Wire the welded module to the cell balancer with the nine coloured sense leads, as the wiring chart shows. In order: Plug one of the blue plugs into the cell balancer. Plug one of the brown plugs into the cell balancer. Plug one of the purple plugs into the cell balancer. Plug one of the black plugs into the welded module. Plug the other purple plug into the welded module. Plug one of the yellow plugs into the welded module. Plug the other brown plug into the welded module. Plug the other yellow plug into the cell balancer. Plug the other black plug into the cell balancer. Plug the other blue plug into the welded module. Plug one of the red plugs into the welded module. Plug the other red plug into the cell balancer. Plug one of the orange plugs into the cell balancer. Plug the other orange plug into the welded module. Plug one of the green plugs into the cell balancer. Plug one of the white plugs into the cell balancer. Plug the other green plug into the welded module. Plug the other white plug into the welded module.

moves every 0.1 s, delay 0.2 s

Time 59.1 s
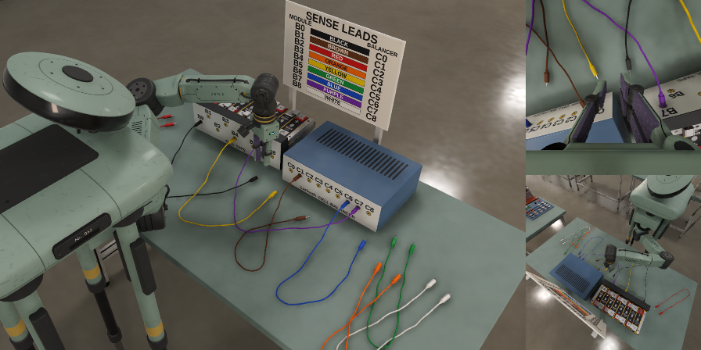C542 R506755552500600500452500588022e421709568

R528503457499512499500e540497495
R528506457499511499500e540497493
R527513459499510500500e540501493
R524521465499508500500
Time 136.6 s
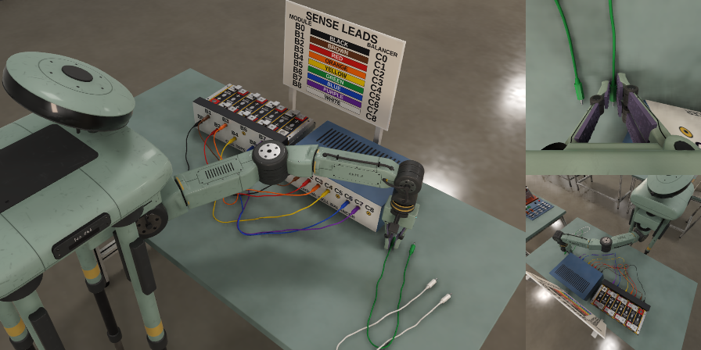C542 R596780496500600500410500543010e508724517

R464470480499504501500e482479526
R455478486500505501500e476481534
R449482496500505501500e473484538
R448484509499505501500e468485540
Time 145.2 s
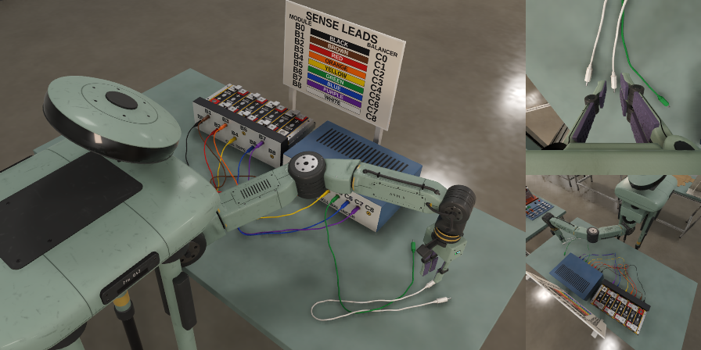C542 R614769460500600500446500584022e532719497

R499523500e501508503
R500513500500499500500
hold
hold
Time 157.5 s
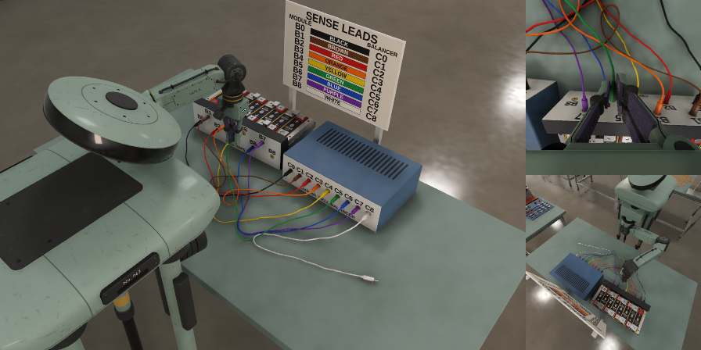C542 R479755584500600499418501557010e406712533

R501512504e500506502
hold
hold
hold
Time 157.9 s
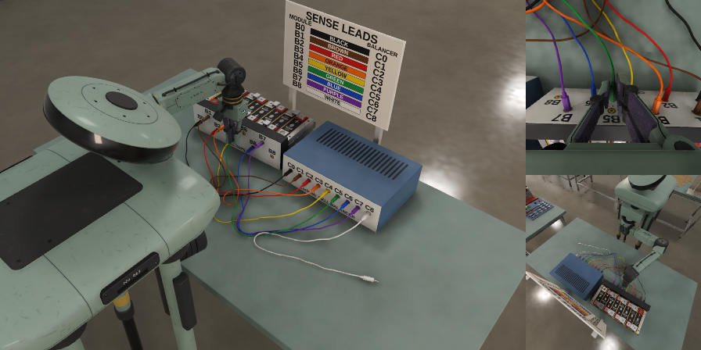C542 R478761590500600500418500557010e407716536

hold
hold
R502500502499501500500
R504500504
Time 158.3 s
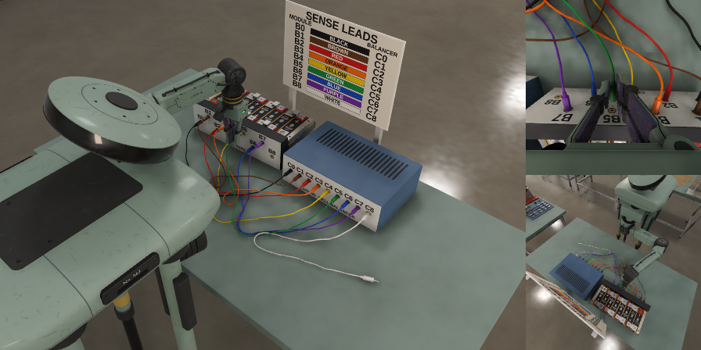C542 R478761590500600500418500557010e407716536

R507500507500501500500
R507500509
R507500509
R508500510
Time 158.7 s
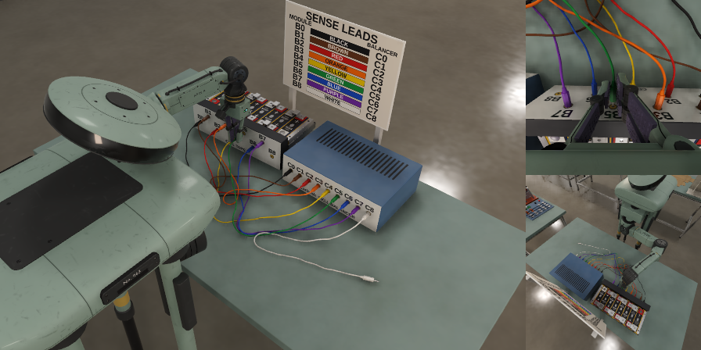C542 R480761592500600499419500558010e411716538

hold
R504501505501500499500
R501500501
R500500500
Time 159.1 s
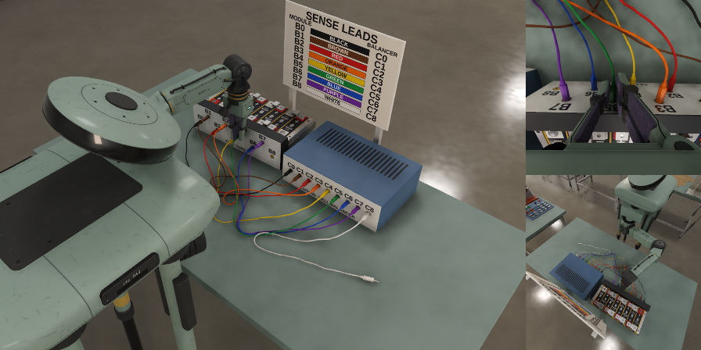C542 R482761594499600499419500558010e413717539

hold
R500500500
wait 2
R500500500500500500514
R500500500500500500512
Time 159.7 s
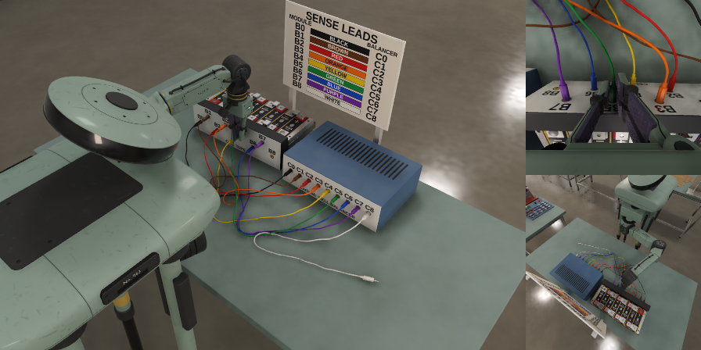C542 R482761594500600499419500558010e412717539

hold
hold
hold
hold
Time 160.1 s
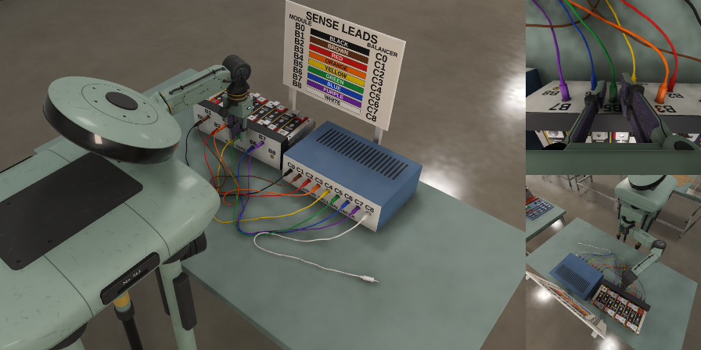C542 R482761594500600499419500558022e412717539

R502493496
R506481490500501500500e502487497
R514476479500503500500e504484497
R523482467500505500500e504488498
R529491458500508500500e505493500
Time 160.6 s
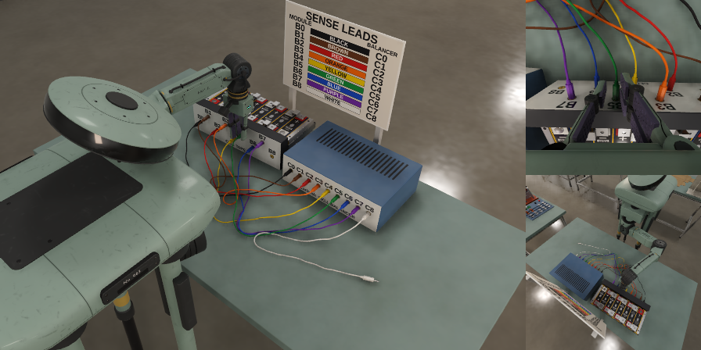C542 R484755591500600500419500559022e413713538

R530499456500511500500e506496501
R530503455500513500500e508498503
R530505455499514500500e511500505
R530504455499514500500e515500506
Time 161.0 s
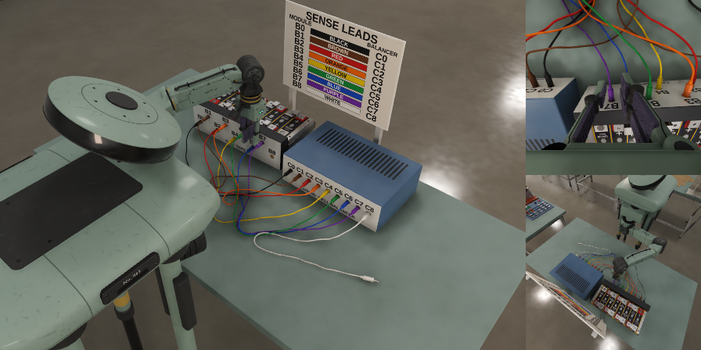C542 R495752576500600500426500568022e415711538

R530504456499514500500e518498506
R531504455499514500500e521498507
R531504455499514499500e524500508
R531504455499514499500e527498507
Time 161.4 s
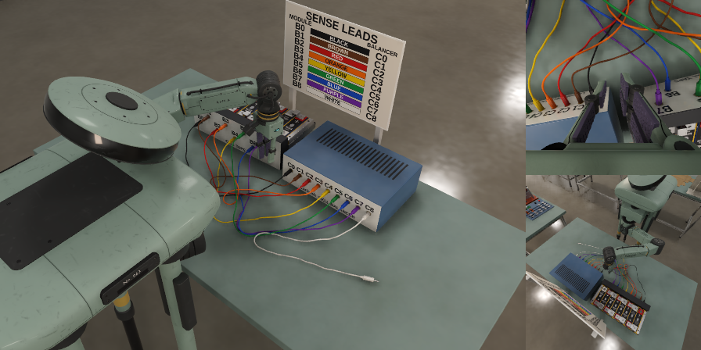C542 R508754557500600500442500581022e421710540

R530504456500513500500
R531504455500513500500
R531504456499514500500e536498505
R531505455499514499500e538497503
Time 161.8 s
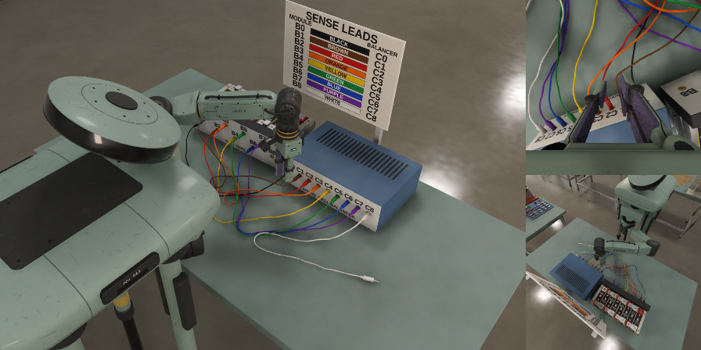C542 R523756535500600501462499592022e436708544

R530505455500513499500e540497501
R530505456500513500500e543497499
R530504457499513500500e544498497
R531503455499514499500e546499494
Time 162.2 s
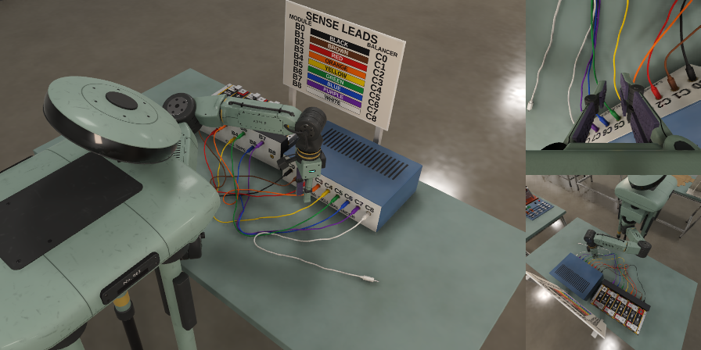C542 R535758518500600500479500598022e450707545

R530503456500514499500e546499491
R529503456500514500500e547499488
R530503455499514500500e547500485
R530505454499513499500e547501482
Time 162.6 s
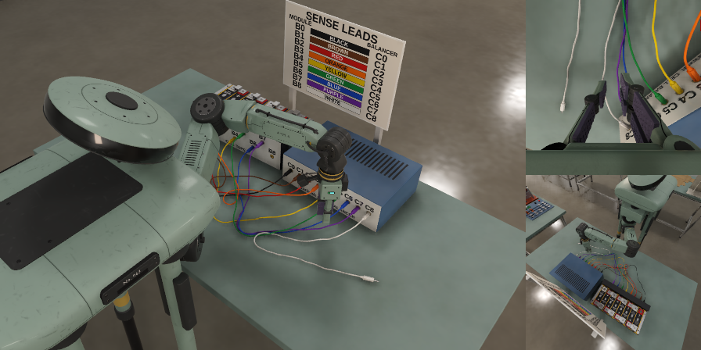C542 R550759497500600500502500600022e475706541

R530505456500513499500e545502480
R529507458500511499500e543503478
R528510458500508499500e541505476
R522513467500504499500e531506481
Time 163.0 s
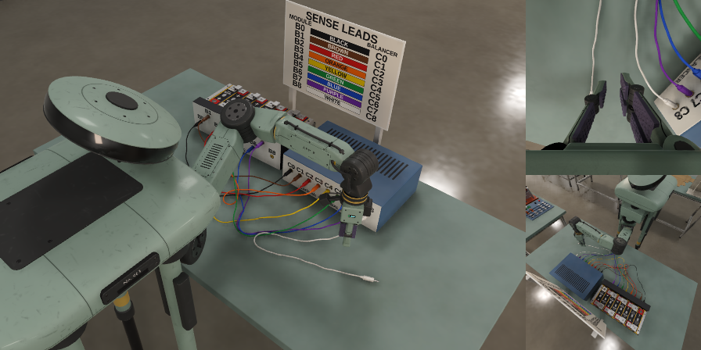C542 R563761478499600500522500598022e495706533

R514515479e520507488
R507513490
R503506497
hold
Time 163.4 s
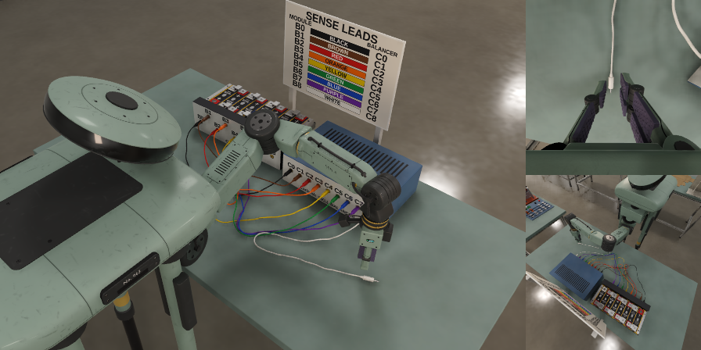C542 R572767466500600501527500596022e506709527

hold
hold
hold
hold
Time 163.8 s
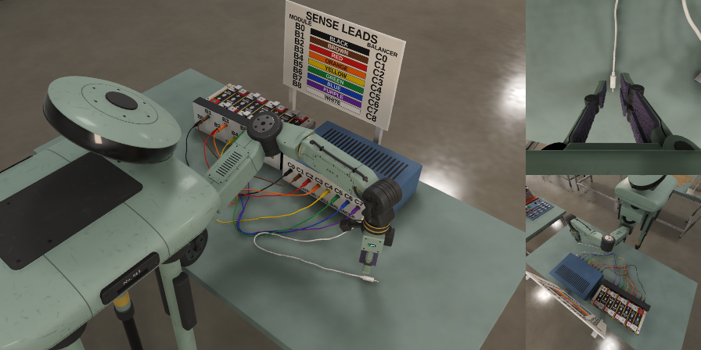C542 R572768466500600500527500596022e506709527

R500500501
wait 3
R499515500500502500500
R499529500499504501500
R499531500499504501500e502514504
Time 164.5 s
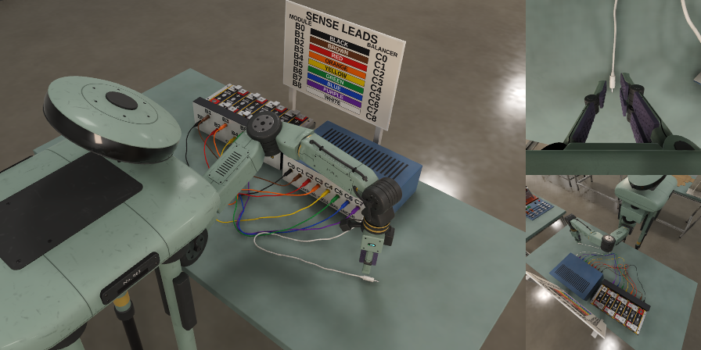C542 R572770466500600500528500596022e506711527

R500524500
R500513500
R500504500
hold
